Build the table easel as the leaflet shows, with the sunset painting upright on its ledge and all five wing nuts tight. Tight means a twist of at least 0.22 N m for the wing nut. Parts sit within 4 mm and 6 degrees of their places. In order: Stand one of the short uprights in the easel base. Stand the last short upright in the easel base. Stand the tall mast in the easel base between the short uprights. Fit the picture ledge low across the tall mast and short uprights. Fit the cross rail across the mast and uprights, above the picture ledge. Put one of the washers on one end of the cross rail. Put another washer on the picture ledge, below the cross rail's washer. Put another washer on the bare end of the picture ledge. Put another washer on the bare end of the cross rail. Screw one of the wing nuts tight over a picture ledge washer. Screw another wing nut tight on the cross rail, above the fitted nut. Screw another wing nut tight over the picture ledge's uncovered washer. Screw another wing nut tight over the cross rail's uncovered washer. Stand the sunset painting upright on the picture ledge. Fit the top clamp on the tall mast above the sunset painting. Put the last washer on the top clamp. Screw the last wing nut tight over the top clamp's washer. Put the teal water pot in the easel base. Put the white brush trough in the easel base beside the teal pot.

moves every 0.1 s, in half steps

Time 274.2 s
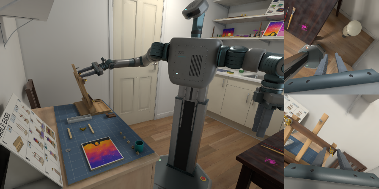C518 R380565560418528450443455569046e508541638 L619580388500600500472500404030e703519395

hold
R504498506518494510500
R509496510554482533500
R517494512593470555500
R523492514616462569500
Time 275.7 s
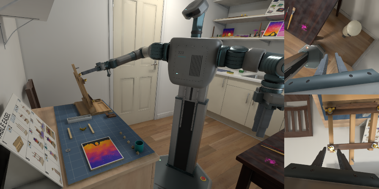C518 R385564564418528450549491413046e508520642 L619580388500600500472500404030e703519395

R502498501626458577500
R500498500626458577500
R500498500626458577500
R500498500626458577500
R502498501626458577500e473432493
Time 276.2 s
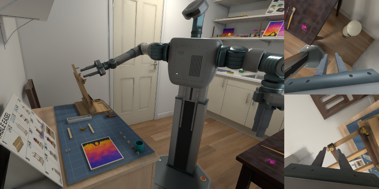C518 R385564564418528450548581466046e505512641 L619580388500600500472500404030e703519395

R501498503624458576500
R502498501625458574500
R502498501624458576500
R503498499626458577500
R503498499626458577500
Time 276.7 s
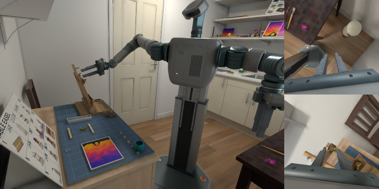C518 R385563564418528450495583555046e495494637 L619580388500600500472500404030e703519395

R499500497626458577500
R491502495626458577500
R482506490626456577500
R477506486626456577500
R477506488607464564500
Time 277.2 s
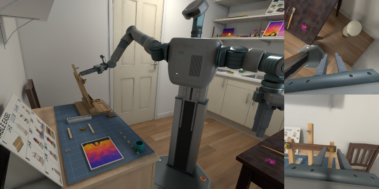C518 R382564562418528450447496585046e480479626 L619580388500600500472500404030e703519395

R486504493570478543500
hold
hold
hold
R502498501500500500500
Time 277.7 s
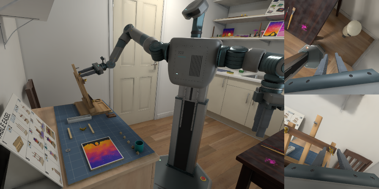C518 R380565561418528451444471577046e475476622 L619580388500600500472500404030e704519395

R502500501500500500460
R500498500500500500460
R502498501500500500460
R502498501500500500485
R501498503494500498500
R501498503465512479500
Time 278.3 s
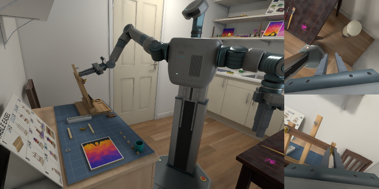C518 R380565561418528450444471577014e475476622 L619580388500600500472500404030e703519395

R501498503426524456500
R501498503393536436500
R501498503379540427500e553560550
R501498503375542426500
R501498503373542425500
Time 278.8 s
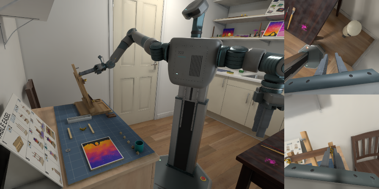C518 R380565561418528450466546582014e483485630 L619580388500600500472500404030e704519395

R501498503373544425500
R501498503374544423500
R501498503374542423500
R501498503373542425500
R501498503375542426500
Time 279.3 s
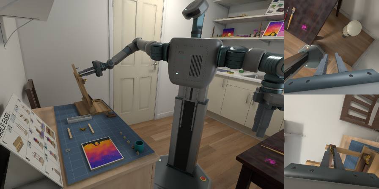C518 R380565561418528450525596513014e495504638 L619580388500600500472500404030e703519395

R501498503375542426500
R501498503375542426500
R501498503374542423500
R501498503374542423500
R502498501376542424500
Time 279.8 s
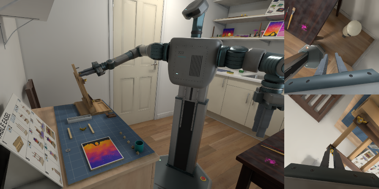C518 R380565561418528450557544430014e501517640 L619580388500600500472500404030e703519395

R502498501376542424500
R502498501376542424500
R501498503375542426500
R501498503375542426500
R501498503375542426500
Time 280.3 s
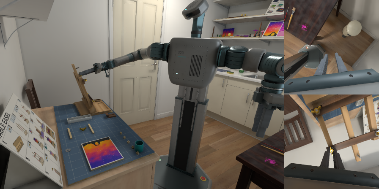C518 R380565561418528450529445422014e504524640 L619580388500600500472500404030e703519395

R501498503379540427500e509524499
R502498501411530446500
R502498501449518470500
hold
R502498501495502496500
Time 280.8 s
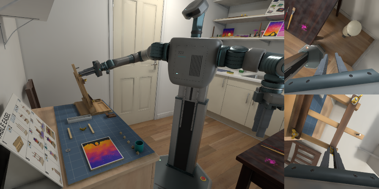C518 R380565561418527450491407464014e505529640 L619580388500600500472500404030e703519395

hold
hold
hold
R502498501500500500532
hold
hold
